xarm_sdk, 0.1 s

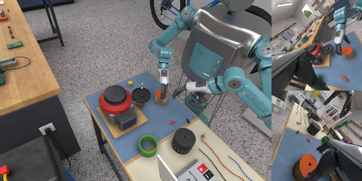R 392 -46 91, 4 6 -100, 64 77 7, 96, tips 15 -11 124, 21 103 125, 4 104 125. L 455 162 253, 6 -8 -99, -60 80 -10, 96, tips 15 12 123, 21 -106 124, 4 -106 125. Base. Camera 965 438 846, -42 -55 -72, -82 57 4
right.set_servo_cartesian([392.1, -46.4, 90.5, 175.8, -0.3, 140.3])
right.set_gripper_position(850)
right.move_thumb(15.0, -10.6, 123.5)
right.move_index(21.1, 103.1, 125.1)
right.move_middle(4.1, 104.2, 125.3)
left.set_servo_cartesian([454.9, 162.2, 252.6, -174.2, -0.1, -143.1])
left.set_gripper_position(850)
left.move_thumb(15.2, 12.0, 123.1)
left.move_index(21.2, -105.7, 124.2)
left.move_middle(4.1, -106.2, 125.3)
base.move(0.0, 0.0, 0.0)

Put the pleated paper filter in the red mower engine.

right.set_servo_cartesian([389.3, -48.5, 76.6, 175.7, 0.2, 140.3])
right.move_thumb(15.2, -10.7, 123.6)
right.move_index(21.1, 103.7, 125.0)
right.move_middle(4.1, 104.4, 125.3)
left.set_servo_cartesian([454.8, 161.3, 252.6, -174.2, -0.1, -143.1])
base.move(0.0, 0.1, 0.0)
